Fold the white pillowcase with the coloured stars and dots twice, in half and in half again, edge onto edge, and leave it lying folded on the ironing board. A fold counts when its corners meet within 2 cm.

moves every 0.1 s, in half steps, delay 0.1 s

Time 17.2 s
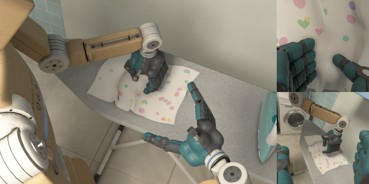C559 R538758382453534581574465557156t500404681i543593684m514593684r486593684l457593684e496757294 L522833463499600501408499540039t500537680i543472683m514472683r486472683l457472683e441767443

Lt500482496i500506499m500505499r500506499l500506499
Lt500479494i500508498m500507498r500508498l500508498
Lt500486496i500506499r500506499l500506499
Lt500508503i500496501m500495501r500495501l500496501
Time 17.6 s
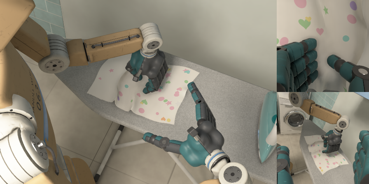C559 R538758382453534581574465557156t500404681i543593684m514593684r486593684l457593684e496757294 L522834463499600501408499540015t500519676i543478682m514478682r486478682l457478682e442767443

Lm500492502
Lt500512504m500491502
Lm500492502r500496501
Lm500493502
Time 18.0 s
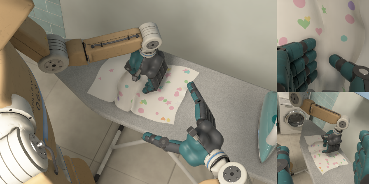C559 R537758383453534581574465557156t500404681i543593684m514593684r486593684l457593684e496757294 L521834463499600501408499540030t500529680i543474683m514474683r486474683l457474683e441767443

Lm500493502
Lt500502501m500493502
L498500499502500504500t500503501i500498501m500492502l500498501
L505498496506500515500m500491502
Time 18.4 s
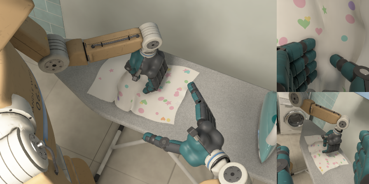C559 R538758382453534581574465557156t500404681i543593684m514593684r486593684l457593684e496757294 L521833463498600501409498540032t500531680i543473683m514473683r486473683l457473683e441767443

L513496492508500519500t500505500i500495500m500488502r500495500l500495500
L521498488t500503500m500487502
L524500488502500501500t500504500i500495501m500486502r500493501l500495501
L525500486t500504500i500495501m500485502r500492501l500495501
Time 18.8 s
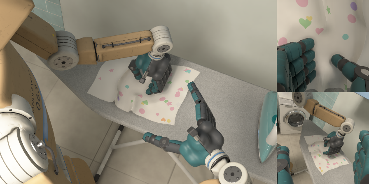C559 R538758382453534581574465557156t500404681i543593684m514593684r486593684l457593684e496757294 L525833462489599504409488540038t500534681i543470683m514470683r486470683l457470683e450762443

L525500486500500497500t500504500i500495501m500484502r500491501l500495501
L526500485t500505500i500495500m500483501r500490500l500495500
L525502486500500497500i500496500m500484501r500491500l500496500
L525502486t500505500i500495500m500482501r500489500l500495500
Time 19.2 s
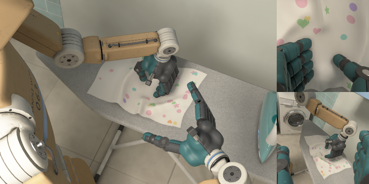C559 R538758383453534581574465557156t500404681i543593684m514593684r486593684l457593684e496757294 L531833459491599504409490540050t500539681i543463683m514463683r486463683l457463683e456758443

L522498487499500494500i500497500m500483501l500497500
L516488489498500493500t500505500i500497500m500483500r500490500l500497500
L500480497496500489500i500499500m500485500r500494500
L477472510493500482500i500502500m500496500r500501500
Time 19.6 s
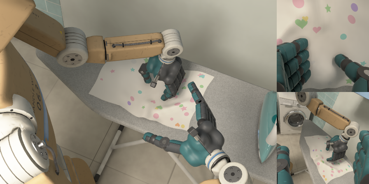C559 R538758383453534581574465557156t500404681i543593684m514593684r486593684l457593684e496757294 L535831457496600502409495541062t500543681i543455684m514455684r486455684l457455684e456759442

L465474514492500481500m500502500r500503500
L474484511m500504500r500504500
hold
hold
